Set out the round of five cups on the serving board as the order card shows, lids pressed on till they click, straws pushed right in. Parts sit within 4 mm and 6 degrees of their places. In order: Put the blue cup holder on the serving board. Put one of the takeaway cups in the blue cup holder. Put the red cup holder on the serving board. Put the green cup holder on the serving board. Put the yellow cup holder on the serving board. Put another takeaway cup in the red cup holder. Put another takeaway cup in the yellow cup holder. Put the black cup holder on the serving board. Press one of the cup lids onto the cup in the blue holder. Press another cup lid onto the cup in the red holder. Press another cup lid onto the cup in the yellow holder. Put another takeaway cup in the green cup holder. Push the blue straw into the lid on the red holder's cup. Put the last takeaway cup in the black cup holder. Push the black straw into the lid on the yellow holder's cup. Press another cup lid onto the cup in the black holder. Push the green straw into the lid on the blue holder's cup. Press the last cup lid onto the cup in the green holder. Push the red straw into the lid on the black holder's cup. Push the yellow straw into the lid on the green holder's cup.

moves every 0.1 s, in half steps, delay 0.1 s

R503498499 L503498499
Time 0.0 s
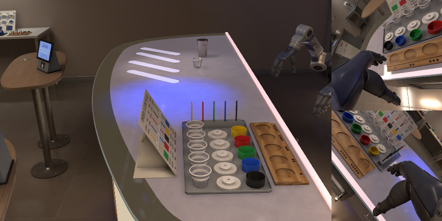C523 R655661746501600500407501464096t515488623i521606624m504606625r487607622l472604602e720661796 L663664623500600500593500536096t515512623i521394624m504394625r487393622l472396602e734672644

B502501498
B508504494
B517507488
R499500493 B525510482
B532514477
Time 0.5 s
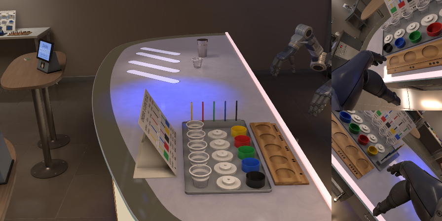C523 R652661746500600500405500468096t515488623i521606624m504606625r487607622l472604602e718661793 L656664623500600499595500532096t515512623i521394624m504394625r487393622l472396602e727672641

B538516473
B544518469
B548520466
B551521464
B553521462
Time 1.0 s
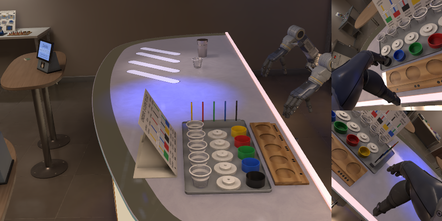C523 R638661745501600500402501480096t515488623i521606624m504606625r487607622l472604602e710661784 L627664622500600500598500521096t515512623i521394624m504394625r487393622l472396602e700672632

B553521462
L503500499 B552521463
B550520465
B546518467
B541517470
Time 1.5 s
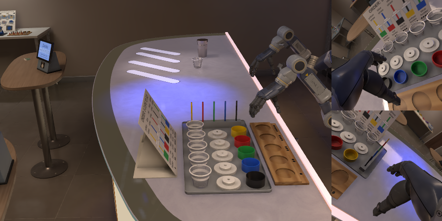C523 R623661746501600500400501494096t515488623i521606624m504606625r487607622l472604602e700661776 L594665627501600500600499507096t515512623i521394624m504394625r487393622l472396602e669672626

B535515474
B528512479
B521509485
B513506491
hold
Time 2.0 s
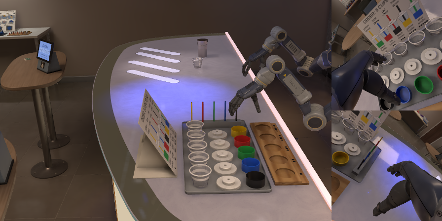C523 R615661748501600500400501501096t515488623i521606624m504606625r487607622l472604602e695662772 L578665631501600500600499499096t515512623i521394624m504394625r487393622l472396602e653672625

hold
hold
hold
hold
hold
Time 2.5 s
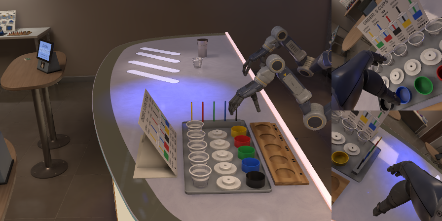C523 R616661748501600500400501501096t515488623i521606624m504606625r487607622l472604602e694661772 L579664631500600499600500499096t515512623i521394624m504394625r487393622l472396602e653672625

hold
hold
hold
hold
hold
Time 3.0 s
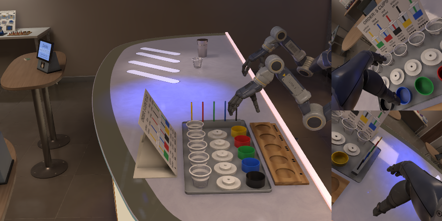C523 R616661748501600500400501501096t515488623i521606624m504606625r487607622l472604602e694661772 L579664631500600500600500499096t515512623i521394624m504394625r487393622l472396602e653672625

R502508496e497508501 L502508496e498508499
R502522496e497524501 L502524496e498522499
R501536498e498538499 L502538496e500536500
R501546498e499546497 L501548498e503544499
R503548499e502548496 L503548499e503546499
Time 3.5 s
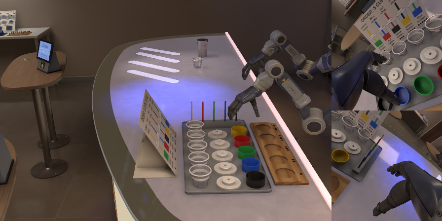C523 R616669748501600500400501501096t515488623i521606624m504606625r487607622l472604602e695669771 L578673631500600500600500499096t515512623i521394624m504394625r487393622l472396602e653680625

R504542497e501544498 L504544497e501542498
R504538497e498540499 L504538497e500538500
R502536496e497536501 L502534496e497536501
R502536496e497536501 L501536498e497536501
R503530499e495534502 L503532499e496534500
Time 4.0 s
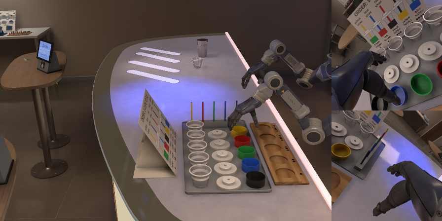C523 R616681748501600500400501501096t515488623i521606624m504606625r487607622l472604602e695681771 L578684631500600500600500499096t515512623i521394624m504394625r487393622l472396602e653691625

R503516499e492522503 L504518497e495524502
hold
hold
hold
hold
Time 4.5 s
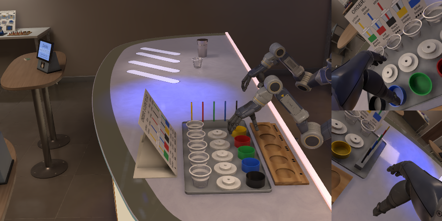C523 R616683748501600500400501501096t515488623i521606624m504606625r487607622l472604602e694684772 L578686631500600500600500499096t515512623i521394624m504394625r487393622l472396602e653694625

hold
hold
L499492497501500503500
L494482495501502507500e490496484
L488468492503504513500e482494469
L485460490503504515500e480492460
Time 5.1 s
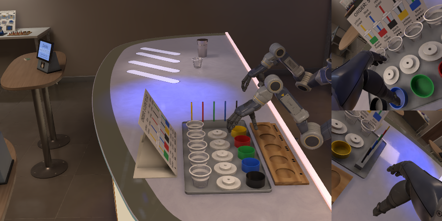C523 R616683748501600500400501501096t515488623i521606624m504606625r487607622l472604602e694684772 L576683630495600500600505498096t515512623i521394624m504394625r487393622l472396602e651694622

L485452490503504517500e477488452
L485450490503508517500e476486441
L488452489503510517500e477486430
L492458489501510516500e480484420
L497468489500512513500e485482414
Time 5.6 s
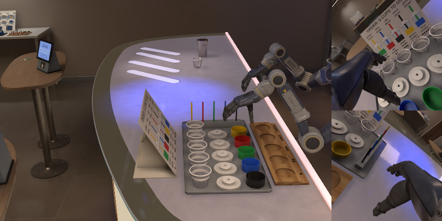C523 R616683748501600500400501501096t515488623i521606624m504606625r487607622l472604602e694684772 L571670628479598502597521491096t515512623i521394624m504394625r487393622l472396602e645690604

L505482487497512510500e493480409
L510500485496512503500e498480407
L514516482497512496500e504478408
L520530479497510492500e512478410
L524542474497508487500e519478413
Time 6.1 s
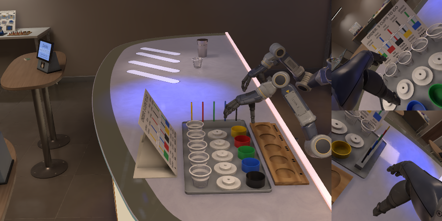C523 R616683748501600500400501501096t515488623i521606624m504606625r487607622l472604602e694684772 L574672624479598501596521479096t515512623i521394624m504394625r487393622l472396602e645684578

L526552471497506483500e524480422
L529552470498504481500e526480432
L531552471500502482500e525484443
L527546473501500485500e524488454
L523536478500500487500e517488466
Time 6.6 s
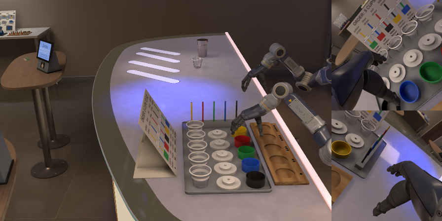C523 R616683748501600500400501501096t515488623i521606624m504606625r487607622l472604602e694684772 L582686617495600500597505476096t515512623i521394624m504394625r487393622l472396602e652679560

L517522484501500489500e511490479
L509512491501498494500e505494489
L505504496
hold
L503498499
hold
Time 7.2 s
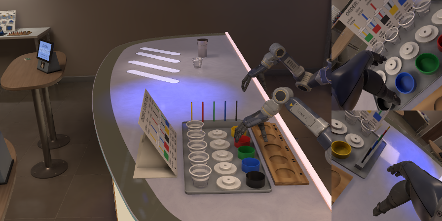C523 R616683748501600500400501501096t515488623i521606624m504606625r487607622l472604602e694684772 L584690615500600500597500477096t515512623i521394624m504394625r487393622l472396602e654678557

hold
hold
L504498497
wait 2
L503526499
L503554499
L504574497
L503582499
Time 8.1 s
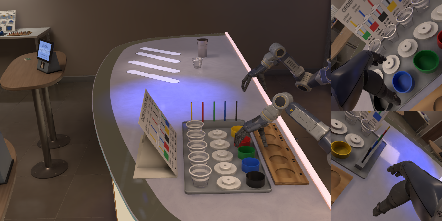C523 R616683748501600500400501501096t515488623i521606624m504606625r487607622l472604602e694684772 L584700614500600500597500477096t515512623i521394624m504394625r487393622l472396602e658685557

L503572499e527538500
L503554499e521524499
L503528499
L503508499
L503500499500502500500
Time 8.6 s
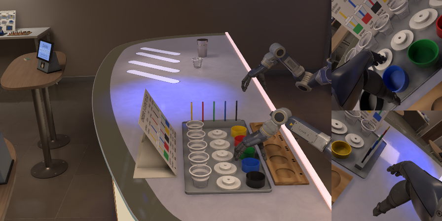C523 R616683748501600500400501501096t515488623i521606624m504606625r487607622l472604602e694684772 L584713615500600500597500477096t515512623i521394624m504394625r487393622l472396602e662691558

hold
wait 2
Lr500502500
Li501500500m501500500r500520501l501508504
Li502500500r501551487l503537506
Li502500500m502500500r502561457l507561486
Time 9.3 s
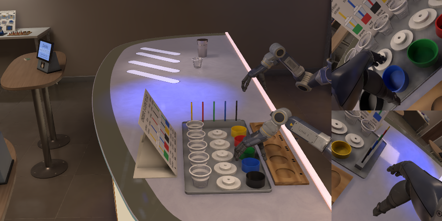C523 R616683748501600500400501501096t515488623i521606624m504606625r487607622l472604602e694684772 L584713615500600500597500476096t515512623i522395624m505394625r488408623l473402605e662691558

Lr502540448l506551460
Lr502513465l504524457
Lr501501488l500503472
Ll500500492
L503502499t500496501i500507501m500504500r500499496l500500496
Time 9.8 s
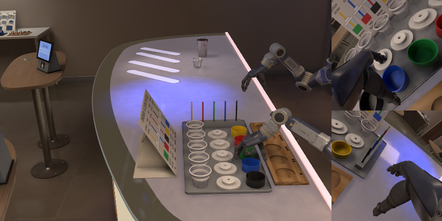C523 R616683748501600500400501501096t515488623i521606624m504606625r487607622l472604602e694684772 L584712615500600500597500476096t515512623i523394624m506394625r490460570l479461562e662691558

L502512496i500508501m500505500
L502522496500498500500t500496501i501507500m500505500
L501526498t500493500i501505500m500505500
L503526499t500494500i500505500m500505500
L503522499t500495500i500506500m500505500
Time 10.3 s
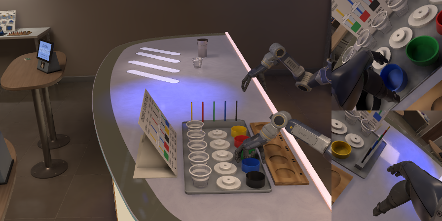C523 R616683748501600500400501501096t515488623i521606624m504606625r487607622l472604602e694684772 L584718614500600500597500477086t515504624i524405625m506401625r490460566l479461560e664694558

L503514499t500494500i500506500m500505500
L503506499t500494500i500506500m500505500
L501502498t500494500i500506500m500505500
Lt499500500i500501500m500505500
Lm500505500
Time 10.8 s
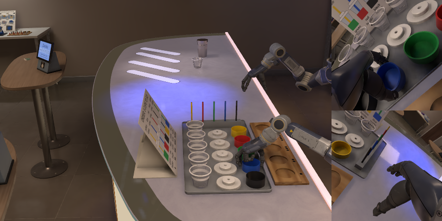C523 R616683748501600500400501501096t515488623i521606624m504606625r487607622l472604602e694684772 L584720614500600500597500477074t515499624i524411625m506409625r490460566l479461560e665695559

Lm500505500
Lt500494501i499503501m500501500
Lt501489501i499505501m500502500r500500497l501499498
L503494499
L504468505r500500497l501500497
L507440513501502503500i500505500r500500497l500500497e475470496
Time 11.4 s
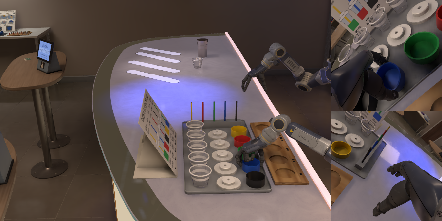C523 R616683748501600500400501501096t515488623i521606624m504606625r487607622l472604602e694684772 L584718615500600500597500477072t515498624i524411626m506411625r490460563l479461558e664694559

L516436535501504503500m500503500r500500497
L525448557500506500500r500500497l500500498
L532470582501510498500r500500497l500499498
L539488596500512500500
L540498601500512500500e464492544
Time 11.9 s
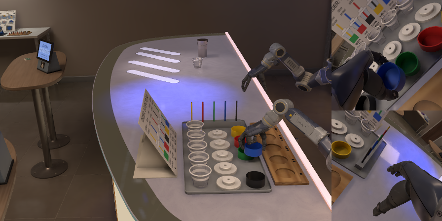C523 R616683748501600500400501501096t515488623i521606624m504606625r487607622l472604602e694684772 L591707633500600500595501470072t515498624i524411626m506411626r490460559l479460554e655689565

L540504601500512500500r499499499l500499498e464490549
L543504601500512500500e467494555
L543504601500512500500e469494561
L540504601500512500500r500499499e471492566
L540504601502512501500e475492570
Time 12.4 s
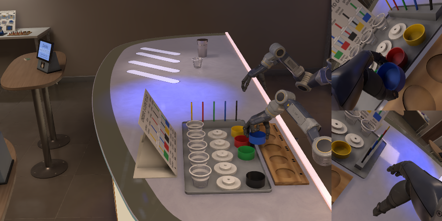C523 R616683748501600500400501501096t515488623i521606624m504606625r487607622l472604602e694684772 L602708662500600500591500459072t515498624i524411626m506411626r490459558l478459552e646686581

L540504601502512501500e479492572
L541504600500512500500e481488578
L541504600500512500500e485486578
L541504600502512501500e490486580
L541506600502512501500e495486580
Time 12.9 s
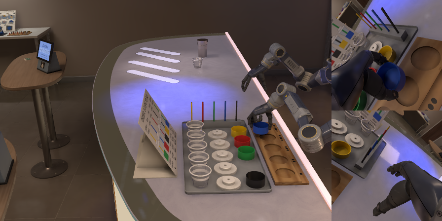C523 R616683748501600500400501501096t515488623i521606624m504606625r487607622l472604602e694684772 L613710691500600500586500449072t515498624i524411626m506411626r490458557l478459552e641683602

L539508596502510501500e502488580
L533512580502510501500e507492566
L526516558502508501500e508496547
L514512530
hold
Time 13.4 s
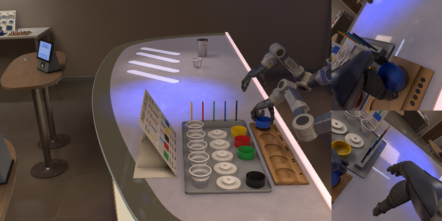C523 R616683748501600500400501501096t515488623i521606624m504606625r487607622l472604602e694684772 L620713711499600500582500442072t515498624i524411626m506411626r490458557l478459552e642681618

hold
hold
L501508498
L500518500
L501518498
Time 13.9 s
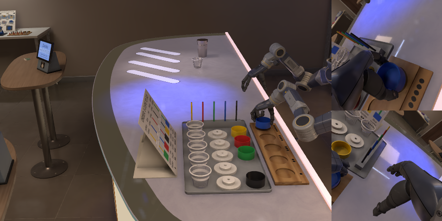C523 R616683748501600500400501501096t515488623i521606624m504606625r487607622l472604602e694684772 L620716711499600500582501442072t515498624i524411626m506411626r490458557l478459552e643682618

L502514496
L502512496
L501510498
hold
L504502497
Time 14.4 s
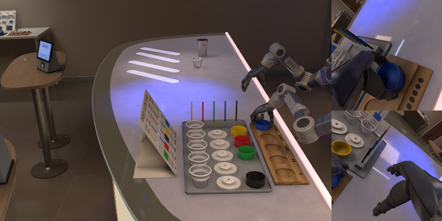C523 R616683748501600500400501501096t515488623i521606624m504606625r487607622l472604602e694684772 L620719711499600500582501442072t515498624i524411626m506411626r490458557l478459552e643683617

hold
hold
R491478491 L502500496t500494500i500504500
R475458483499502502500 L502498496t500498500i500501500m500501500
R451464468498502504500 L501496498t500501500i500499500m500499500
R428484456497504505500 L501492498t500502500i500498500m500498500
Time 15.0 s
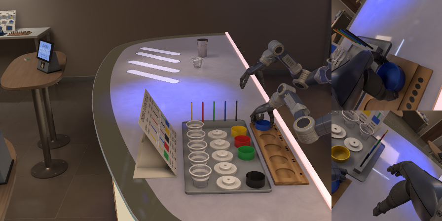C523 R609677745499600499400499502096t515488623i521606624m504606625r487607622l472604602e687678772 L620718711499600500582501442074t515499624i524411626m506410626r490458557l478459552e643683617

R416502448496504507500e438484480 L504472497500500500500t500503500i500497500m500496500
R411512446496504507500e439492474 L502454496t500504500i500496500m500495500
R411518446496506507500e438496468 L496452491t500508500i499493501m500489500r500501504l500500502
R411518446496506507500e441496466 L488460480500498500500t500506500l500501503
R410518447495504509500e441494461 L473474464i500493500
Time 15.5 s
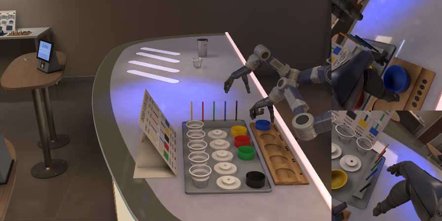C523 R584680731494600495400495507096t515488623i521606624m504606625r487607622l472604602e669675764 L618709709500600500582500443093t515508624i524402626m506399626r490459560l478459554e641679617

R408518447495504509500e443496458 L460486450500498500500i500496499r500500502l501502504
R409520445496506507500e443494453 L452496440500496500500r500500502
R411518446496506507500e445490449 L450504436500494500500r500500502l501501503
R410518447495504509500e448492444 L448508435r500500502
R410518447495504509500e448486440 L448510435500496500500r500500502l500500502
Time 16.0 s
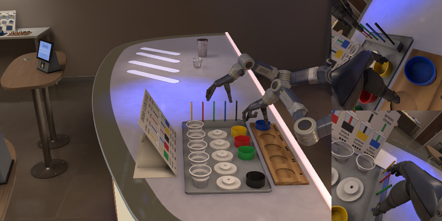C523 R558686716488599491401489511096t515488623i521606624m504606625r487607622l472604602e653672750 L604708693500600500584500446095t515509624i524400626m506397626r490459564l479461558e640681604

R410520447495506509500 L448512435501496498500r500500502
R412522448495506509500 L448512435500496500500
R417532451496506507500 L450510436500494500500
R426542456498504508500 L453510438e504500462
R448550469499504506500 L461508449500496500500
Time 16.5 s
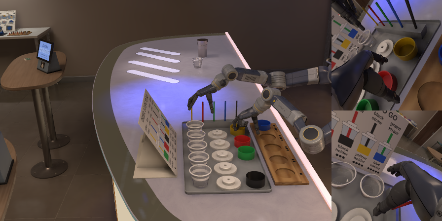C523 R534694702483598488402485516096t515488623i521606624m504606625r487607622l472604602e641668731 L590712675501600500586499449095t515509624i524400626m506397626r490459565l479461560e641683592

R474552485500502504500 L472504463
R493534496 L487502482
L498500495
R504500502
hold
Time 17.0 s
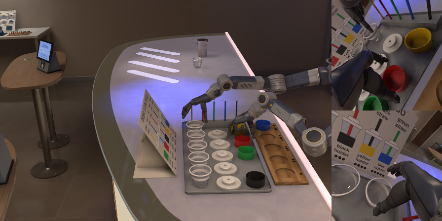C523 R530702700481597488403483516096t515488623i521606624m504606625r487607622l472604602e640669726 L585713670501600500587500450095t515509624i524400626m506397626r490459565l479461560e642683589

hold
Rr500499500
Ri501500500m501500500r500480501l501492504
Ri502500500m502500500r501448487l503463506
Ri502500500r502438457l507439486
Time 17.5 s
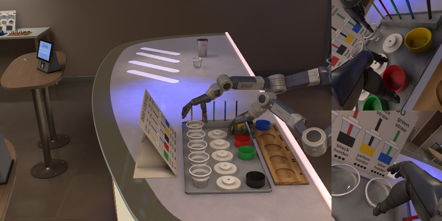C523 R530702700481597488403483516096t515488623i522605624m505606625r488579621l473590608e640670726 L585713670501600500587500450095t515509624i524400626m506397626r490459565l479461560e642683589

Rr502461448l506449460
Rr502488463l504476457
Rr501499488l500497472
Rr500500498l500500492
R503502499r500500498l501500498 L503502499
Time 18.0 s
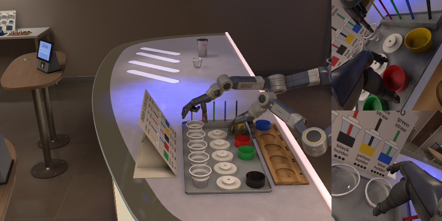C523 R530702700481597488403483516096t515488623i523606624m506606625r490540569l479539562e640670726 L585713670501600500587500450095t515509624i524400626m506397626r490459565l479461560e642683589

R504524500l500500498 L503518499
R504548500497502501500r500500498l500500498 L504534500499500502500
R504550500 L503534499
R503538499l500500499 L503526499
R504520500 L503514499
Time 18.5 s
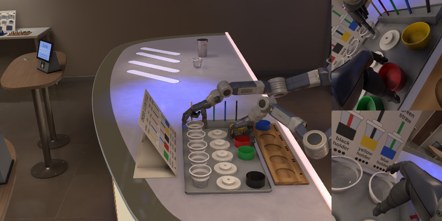C523 R530712700480597487403483517096t515488623i523606624m506606625r490540567l479539560e641674725 L586720670500600500587500450095t515509624i524400626m506397626r490459565l479461560e644687589

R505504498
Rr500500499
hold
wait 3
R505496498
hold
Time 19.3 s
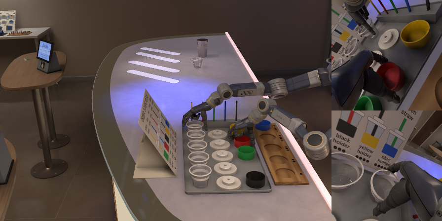C523 R530713700480597487403483518096t515488623i523606624m506606625r490540566l478539559e641675726 L586721670500600500587500450095t515509624i524400626m506397626r490459565l479461560e644687589

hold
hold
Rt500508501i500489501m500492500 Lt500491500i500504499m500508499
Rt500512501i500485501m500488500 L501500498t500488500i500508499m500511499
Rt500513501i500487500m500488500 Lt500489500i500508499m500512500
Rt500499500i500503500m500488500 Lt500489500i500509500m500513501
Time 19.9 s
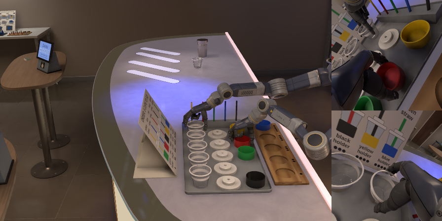C523 R530713700480597487403483518084t515496624i524595625m506595625r490540566l478539559e641675726 L586721670500600500587500450074t515497624i523408625m506408625r490459565l479461560e644687589

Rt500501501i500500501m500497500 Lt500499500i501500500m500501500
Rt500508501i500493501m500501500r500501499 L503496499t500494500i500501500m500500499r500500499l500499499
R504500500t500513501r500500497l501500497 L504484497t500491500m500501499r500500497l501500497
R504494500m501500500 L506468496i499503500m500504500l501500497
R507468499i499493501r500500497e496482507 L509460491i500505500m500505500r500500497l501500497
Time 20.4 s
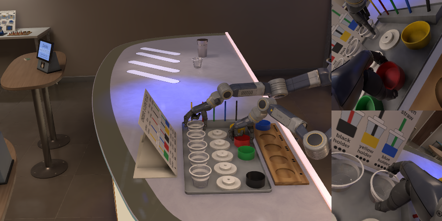C523 R530713700480597487403483518079t514501624i524597625m506592625r490540563l479539557e641675726 L586717670500600500587500450072t515496624i524408625m506408625r490459563l479461557e643686589

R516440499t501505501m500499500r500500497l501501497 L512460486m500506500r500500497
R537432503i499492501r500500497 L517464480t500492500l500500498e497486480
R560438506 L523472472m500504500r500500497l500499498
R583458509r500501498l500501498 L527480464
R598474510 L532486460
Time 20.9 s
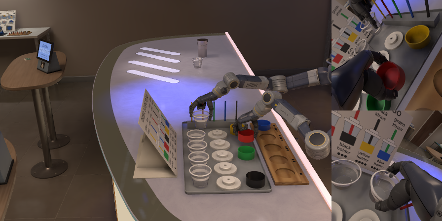C523 R542698701480597487403482518079t515500624i524596625m506591625r490540560l479540554e646676738 L591709664500600500587500450072t515496624i524409625m506409625r490459559l479460554e644684583

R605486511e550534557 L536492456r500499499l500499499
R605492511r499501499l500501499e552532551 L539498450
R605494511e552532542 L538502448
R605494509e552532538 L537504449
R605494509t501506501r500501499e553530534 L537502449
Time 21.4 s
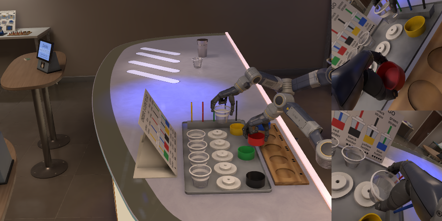C523 R571695705479597487403482518079t515500624i524596625m506591625r490541558l479541552e662686752 L600709650499600500587501450072t515496624i524409625m506409625r490458558l478459553e652690571

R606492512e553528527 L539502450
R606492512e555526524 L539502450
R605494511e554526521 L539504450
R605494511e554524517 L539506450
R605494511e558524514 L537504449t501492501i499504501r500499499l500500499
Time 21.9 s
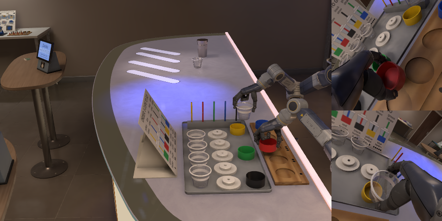C523 R600693708479597487403482518079t515500625i524596625m506591625r490542557l479541552e678694759 L611710637500600500587500450072t515496624i524409625m506409625r490458558l478459553e664695560

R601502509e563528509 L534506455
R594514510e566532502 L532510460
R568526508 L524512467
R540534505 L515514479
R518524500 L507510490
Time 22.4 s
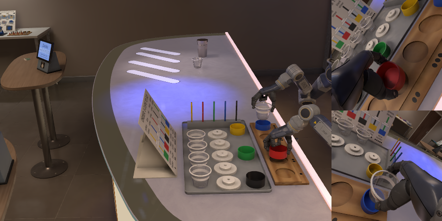C523 R620698710480597487403482518079t515500625i524596625m506591625r490542557l479541552e696703758 L618713627500600500587500450072t515496625i523409626m506409625r490458557l478459552e675700555

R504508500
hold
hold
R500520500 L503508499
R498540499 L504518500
